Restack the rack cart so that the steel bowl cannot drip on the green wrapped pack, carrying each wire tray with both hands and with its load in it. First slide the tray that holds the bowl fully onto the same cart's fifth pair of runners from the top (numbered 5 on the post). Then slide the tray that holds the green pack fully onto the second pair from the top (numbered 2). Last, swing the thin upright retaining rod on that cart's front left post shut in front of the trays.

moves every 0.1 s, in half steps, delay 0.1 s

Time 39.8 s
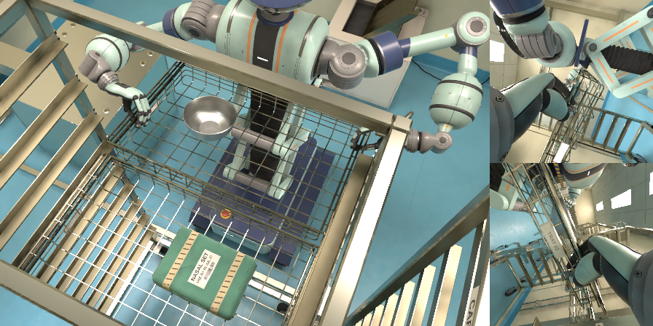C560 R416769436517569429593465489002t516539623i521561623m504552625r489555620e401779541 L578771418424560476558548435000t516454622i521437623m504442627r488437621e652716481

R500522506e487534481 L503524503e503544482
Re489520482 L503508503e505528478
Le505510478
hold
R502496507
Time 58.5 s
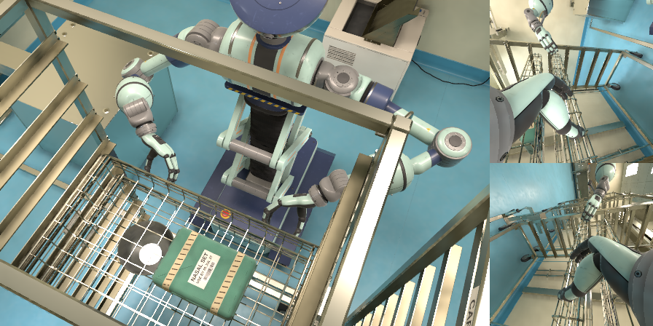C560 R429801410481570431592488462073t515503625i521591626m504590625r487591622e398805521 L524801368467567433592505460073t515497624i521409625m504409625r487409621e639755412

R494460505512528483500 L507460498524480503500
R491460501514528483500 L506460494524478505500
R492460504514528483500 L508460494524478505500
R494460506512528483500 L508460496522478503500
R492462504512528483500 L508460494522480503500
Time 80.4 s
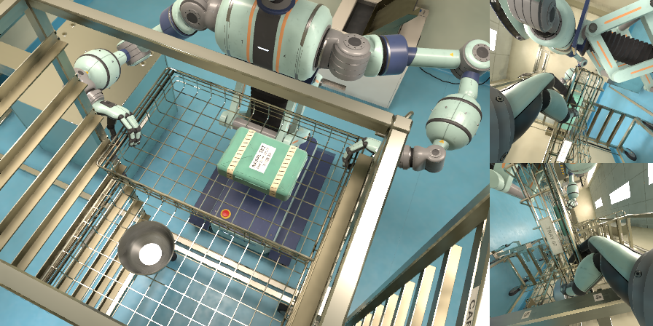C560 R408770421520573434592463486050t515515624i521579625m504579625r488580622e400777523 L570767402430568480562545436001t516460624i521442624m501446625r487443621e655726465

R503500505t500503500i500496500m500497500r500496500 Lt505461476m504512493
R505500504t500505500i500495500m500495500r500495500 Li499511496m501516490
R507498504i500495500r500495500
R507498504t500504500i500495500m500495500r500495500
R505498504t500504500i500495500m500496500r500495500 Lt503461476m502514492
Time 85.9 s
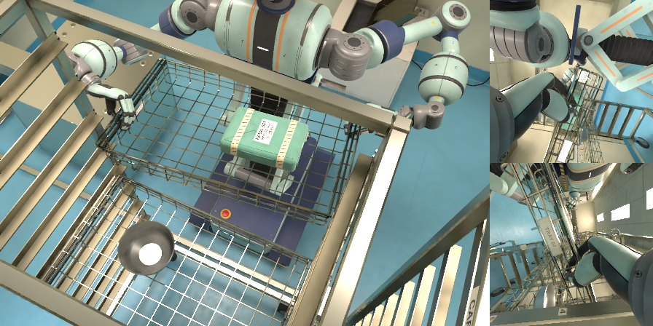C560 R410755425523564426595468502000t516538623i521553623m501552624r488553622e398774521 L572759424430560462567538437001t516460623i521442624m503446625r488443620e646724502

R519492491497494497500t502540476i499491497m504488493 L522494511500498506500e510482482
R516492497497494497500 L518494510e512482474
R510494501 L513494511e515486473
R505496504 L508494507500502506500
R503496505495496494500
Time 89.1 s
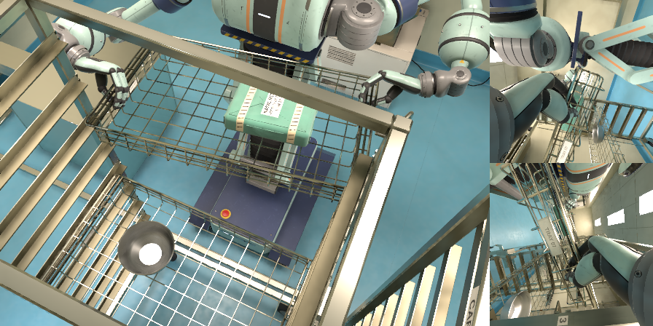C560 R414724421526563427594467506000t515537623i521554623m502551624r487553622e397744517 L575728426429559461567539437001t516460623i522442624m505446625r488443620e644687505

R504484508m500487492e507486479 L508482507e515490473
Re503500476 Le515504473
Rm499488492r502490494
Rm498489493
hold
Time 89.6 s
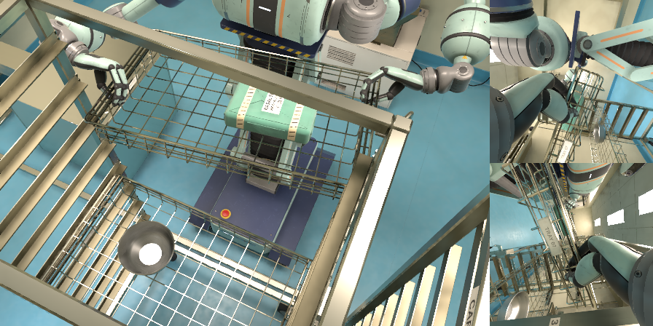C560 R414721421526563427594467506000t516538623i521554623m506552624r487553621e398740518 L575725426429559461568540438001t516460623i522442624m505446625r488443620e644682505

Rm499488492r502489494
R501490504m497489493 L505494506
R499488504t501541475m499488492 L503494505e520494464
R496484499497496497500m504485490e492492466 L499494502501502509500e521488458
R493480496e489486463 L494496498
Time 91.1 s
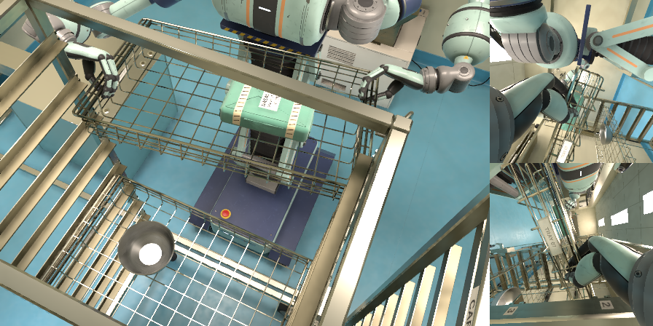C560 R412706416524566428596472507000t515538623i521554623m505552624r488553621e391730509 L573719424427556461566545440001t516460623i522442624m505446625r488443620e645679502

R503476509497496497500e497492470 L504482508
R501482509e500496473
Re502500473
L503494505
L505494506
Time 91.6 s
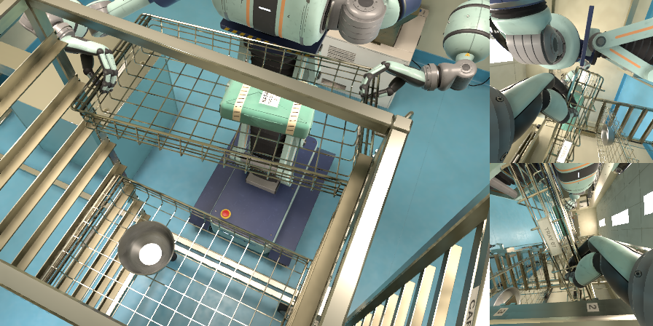C560 R412702417524566429596473507000t515538623i521554623m504552624r488553621e389728508 L573717424426555461566545440001t516460623i522442624m505446625r488443620e645678503

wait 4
R501492509
hold
hold
Lm501519487
hold
R501494509
R500496513497498495500 L503494505
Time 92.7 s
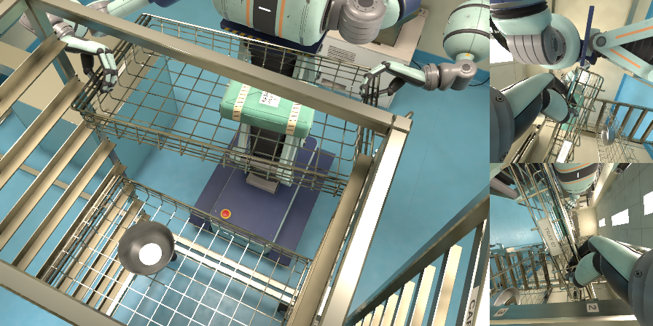C560 R412702417524566428596473507000t515538623i521554623m504552624r488553621e389728508 L573717424426555461566545440001t515460623i522442624m503446625r488443620e645679503

R498496518 L501492504
R496498526495500494500 L499488504499506504500
R494498532496502492500e507512504 L497486503499508504500
R491500535496502492500e508514509 L495486503499510504500
R491500535496502492500e508514509 L494484500497510503500
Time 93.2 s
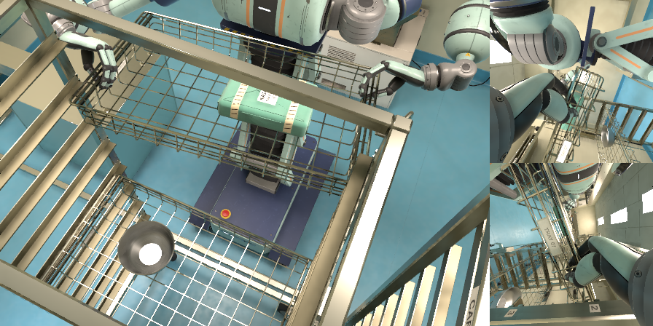C560 R411703420523565428596472505000t515538623i521554623m504552624r488553621e390729512 L572716423426556462565544438001t515460623i522442624m503446625r488443620e645678502

R494498532496502492500e508512507 L495480496497508503500
R498492527496502492500e506508500 L499476489499508504500
R502484521495504494500e502504492 L503474482499510504500
R505482516497504495500m501486491r501488493e499502489 L505476476498510506500
R508480515497504495500e498498487 L508474475500510506500
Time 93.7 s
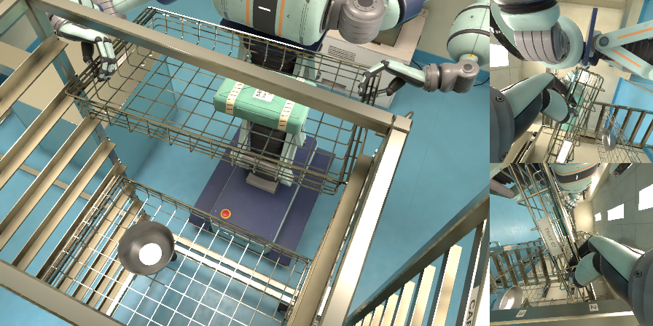C560 R409702426519564425595470499000t515538623i521554623m504552624r488553621e392731519 L571712420425557466562541433001t515460623i522442624m503446625r488443620e648678495

R508480513497502495500e496496486 L506474475500510506500
R505482510497502495500e495496484 L506474475501508504500
R503486505500502494500e494496479 L503472476503508503500
R502488501500502492500m502485490e495494477 L501470475505506504500
R501490498500502492500e495494475 L501472475505506504500
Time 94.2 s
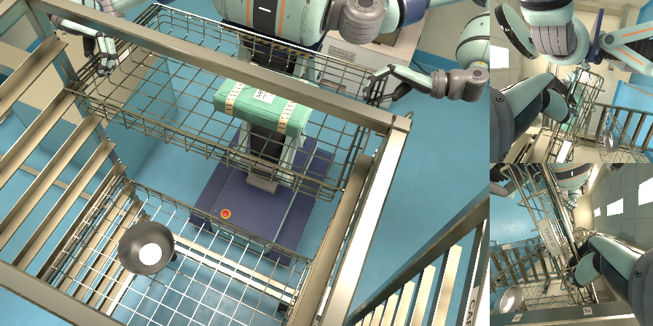C560 R410700427517565426595469494000t515538623i521554623m503552624r486552621e391730520 L571706412424559471559542431001t515460623i522442624m503446625r488443620e652679485

R501492498500502492500e497498476 L503476478506506502500
R501492498500500492500m500486491e496496474 L502478482506506502500
R501494498500500492500e496496474 L502478488505504504500
R500496500502500494500e494494473 L500482492505504504500
R499500502502498494500e496496474 L500486494506504502500
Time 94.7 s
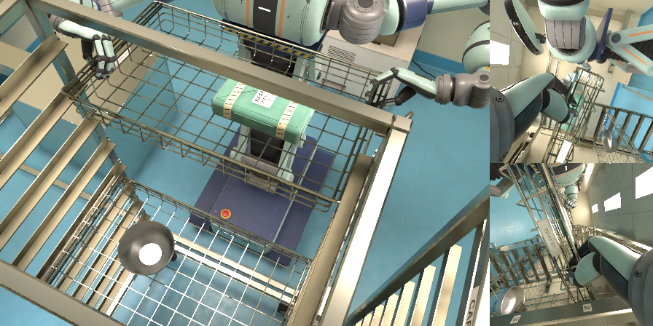C560 R410699425517567428593466490000t515538623i521554623m505552624r486553621e390728519 L571702406425562475559543432001t515460623i522442624m503446625r488443620e654677475

R497500501502498492500r504487493e496496474 L499488496508504502500
R498500499502498492500e496496472 L501488496507502504500
R498502499502498494500e496498472 L501490496507502504500
R498502499502498494500r500489493e498500472 L501490498508502502500
R499506502502500492500e500502473 L501494498508504502500
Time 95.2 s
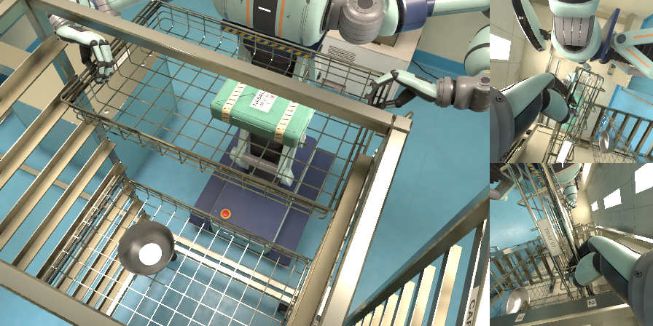C560 R409701423519571432593464488000t515538623i521554623m504552624r490553621e389726517 L570701403427565479560545434001t515460623i522442624m503446625r488443620e654676470

R499508504502498492500e501506475 L502498501507504504500
R500510506502498494500e503508476 L501500503505502504500
R500506506e501506475 L503498503505502504500
R502500507497500495500e501504477
R502500507e501504477 L505496506t502461476m502519486
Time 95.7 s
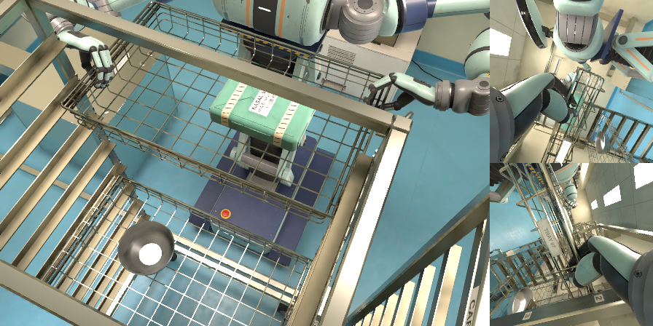C560 R408704422520573435592463486000t514538623i521554623m504552624r487553621e389727517 L569702402429568483560547436001t514460623i522442624m503446625r488443620e655676467

R502500507497498495500e501504477
Re503506478
Rt504541475
R503502505500500500500t501527488i500495499m501491495r502493496
R502502507t500505499i500499500m500498499r500499499
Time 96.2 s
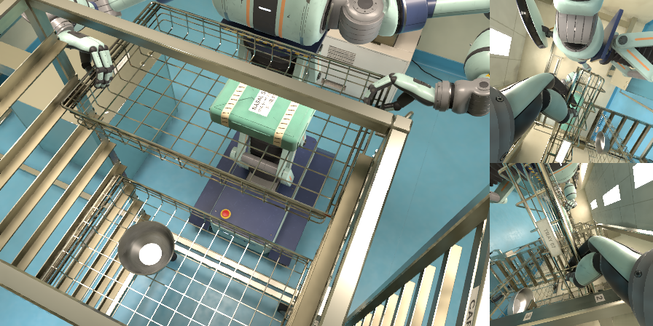C560 R409704422520574435592462486000t514538623i521554623m504552624r487553621e389726517 L569702402428568482560547436001t515460623i522442624m504446624r488443620e655676467

Rt500499500i500501500m499500500r500501500 L505492506
R500500508m499501500 L503490505
R500500508t500500499r500501500
R500498508t500500499i500501499m500501499 L505490506
R503500516t500497500i500504500m500504500r500504500e503510482
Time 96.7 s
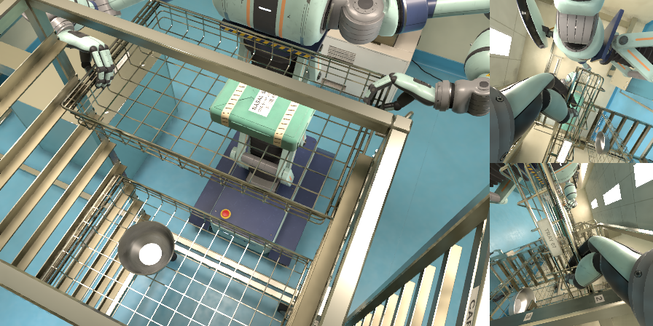C560 R409704422520574436592463485005t514535623i521556623m504554624r487555621e389726517 L569702402428568483560547436001t515460623i522442624m504446624r488443620e655676467

R512500535t501492500i500511501m500511500r500510500e506512500
R524500558t501489501i500518502m500514501r501511500e510516520 L505492506
R530498577t501488501i500521501m500514501r501512501e516518534
R538498587498500499500t500489501i500514501m500512501r501513501e523526539
R540498588t500490500i500509500m500511500r500512500e527528536
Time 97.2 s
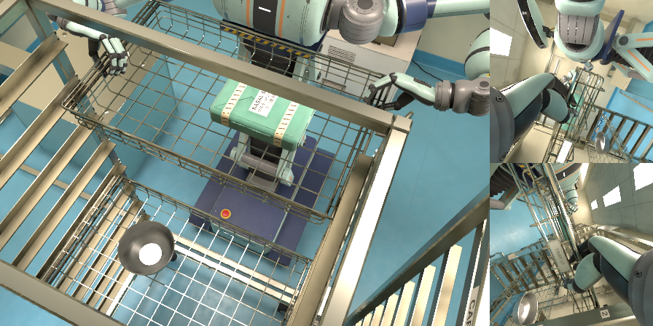C560 R413704431520574435592463486032t515525624i521574625m504568625r487567621e392730524 L569701402429568483560547436001t515460623i522442624m504446624r488443620e655676467

R538500585i500503500e528530530
R537498583500498500500i500501500m500504500r500504500e526526523
R533498575i500498500
R526498556i500497500
R518496537500498500500
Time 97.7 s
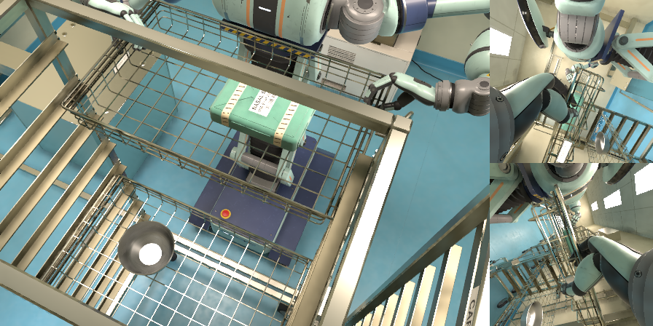C560 R422704452519573434592463486050t515515624i521582625m504579625r487580622e401739534 L569701402429568483560547436001t515460623i522442624m504446624r488443620e655676467

R507496519 Lt503461476m501519487
hold
R501498504
hold
Rt500503500i500498500m500497500r500497500
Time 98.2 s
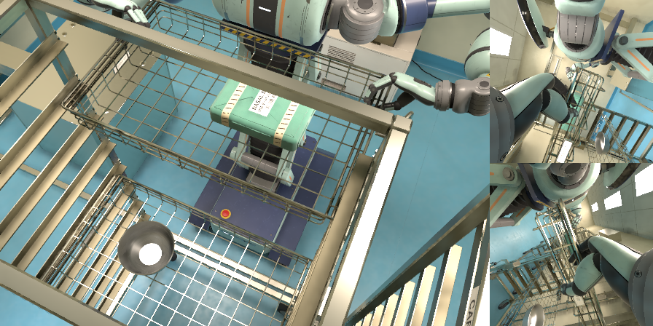C560 R424704456520573435592463486050t515515624i521580625m504579625r487580622e403741536 L569701402429568483560547436001t515460623i522442624m504446625r488443620e655676467

R504498508t500505500i500495500m500495500r500495500
R505500506m500495500r500495500
R505500506t500504500i500496500m500495500r500495500
R505498506t500503500i500496500m500495500r500495500
Rt500503500i500496500m500495500r500495500
R503498505t500503500i500496500m500495500r500495500
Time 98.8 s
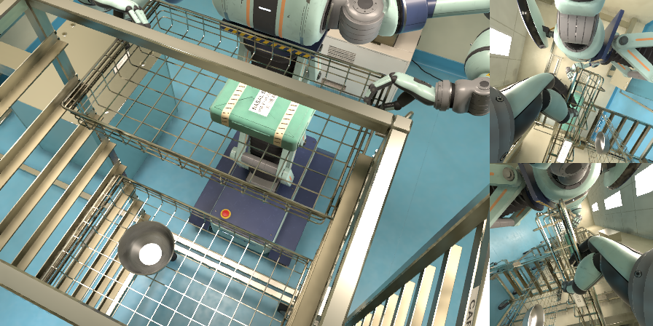C560 R424705456520573435592463486039t515520624i521574625m504573625r488573622e404741536 L569701402429568483560547436001t515460623i522442624m504446625r488443620e655676467

Rt500503500i500496500m500495500r500495500
Rt500503500i500496500m500495500r500495500
Rt500504500i500496500m500495500r500495500
Rt500504500i500496500m500495500r500495500
Rt500504500i500496500m500495500r500495500
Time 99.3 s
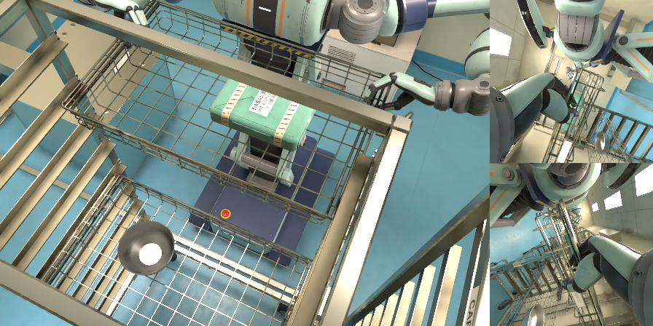C560 R424704456520573435592463486026t515525624i521567625m504564625r488565622e404741536 L569701402429568483560547436001t515460623i522442624m504446625r488443620e655676467

Rt500504500i500496500m500495500r500495500
Rt500504500i500496500m500495500r500495500
Rt500504500i500496500m500495500r500495500
Rt500504500i500502500m500495500r500495500
Rt500504500m500495500r500495500
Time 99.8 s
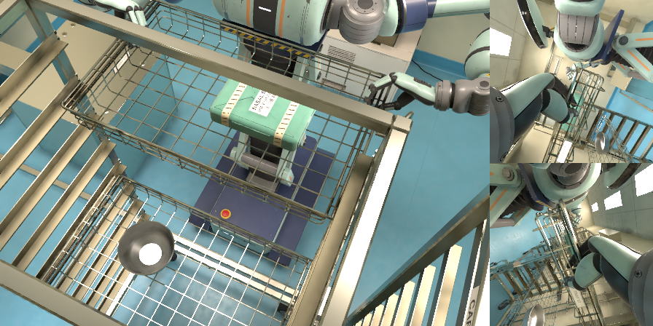C560 R424704456520573435592463486014t515530624i521562625m504557625r487558622e404741536 L569701402428568483560547436001t515460623i522442624m504446625r488443620e655676467

Rt500504500m500496500r500496500
Rt500504500r500499500
Rt500504499i500498500m500498499r500499499
Rt502521492i500488497m501493496
R500496506t505535482i499479492m501489493r501496498
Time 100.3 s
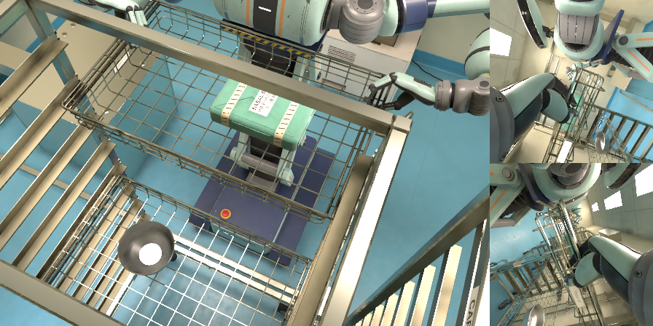C560 R424704456520573435592463486008t515535624i521563625m504552626r487554622e403741536 L569701402429568483560547436001t515460623i522442624m504446625r488443620e655676467

R499494504t506540476i499479491m501486492r501493497 L501492503
R497494497i500487495m501486492r501492496 L499492496
R492494487t505539477m501485491r501491496 L494494486
R484496470 L486494471
R478496455m502485491 L480494456
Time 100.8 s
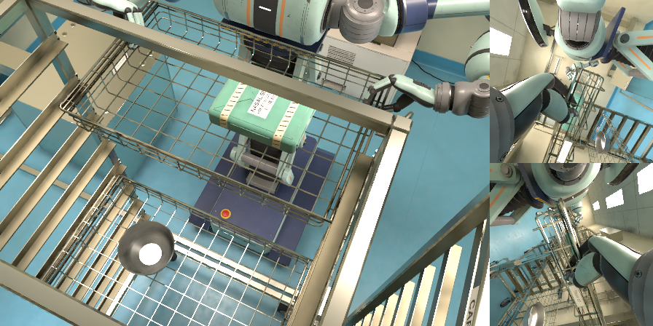C560 R424704454518574435592465485000t516538623i521554622m503551625r487553622e402739535 L568701401428568483560547436001t516460623i522442624m504446625r488443620e655676464

R476498444 L477494445
R472498441e466472456 L475494440
R472496441 L473492439
R472496441 L473492439500500506500
R470496440i499491497r502491496 L473492439
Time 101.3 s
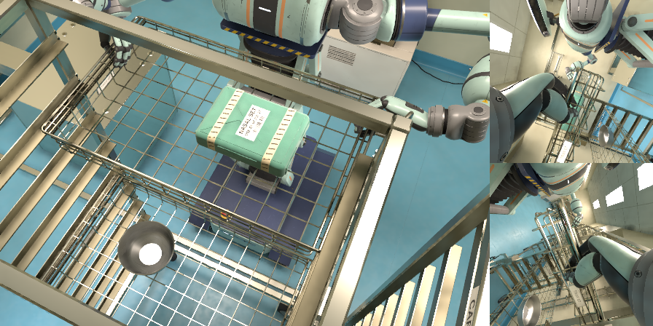C560 R416704437518575436592465485000t516538623i521553622m505551625r487552622e394732529 L561701384429568483560547436001t515460623i522442624m504446625r488443620e653678447

R472496443 L474494442
R474496448 L477494447
R482496459 L482492457
R487496473 L489492474
R493496489 L495492490
